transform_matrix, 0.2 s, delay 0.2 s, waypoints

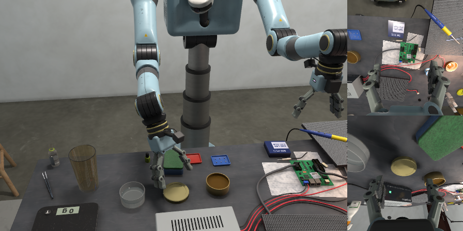R 683 -191 60, 41 28 -87, -57 82 -1, 94. L 616 241 204, -1 0 -100, 0 100 0, 104. Camera 1334 -270 696, -84 9 -54, 11 99 0
right matrix: -0.711 -0.573 0.408 0.683 -0.500 0.820 0.279 -0.191 -0.494 -0.005 -0.869 0.060; gripper: 0.094
left matrix: -1.000 0.001 -0.011 0.616 0.001 1.000 0.002 0.241 0.011 0.002 -1.000 0.204; gripper: 0.104

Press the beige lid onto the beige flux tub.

right matrix: -0.712 -0.572 0.407 0.687 -0.500 0.820 0.279 -0.190 -0.494 -0.005 -0.870 0.051
left matrix: -1.000 0.001 0.000 0.616 0.001 1.000 0.000 0.241 0.000 0.000 -1.000 0.203
